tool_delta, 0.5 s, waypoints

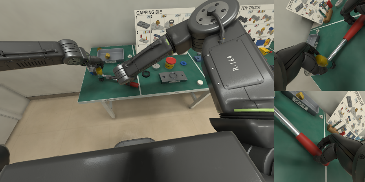R -44 450 360, 0 100 1, 22 0 97, 21, tips 12 21 104, 19 55 105, 5 55 104, -9 36 47, -18 35 42. L -222 387 396, -17 98 5, -43 -3 -90, 27, tips 13 -12 105, 13 -67 106, 5 -36 62, -8 -34 56, -17 -33 50. Base. Camera 480, 0 84 55, 100 0 0

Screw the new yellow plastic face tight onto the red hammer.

R500500503500500500486t502517495i499490497m499493498r500500500l500500500 L500497498502501458501t500500500i500500500m500500500r500500500l500500500 B500500500
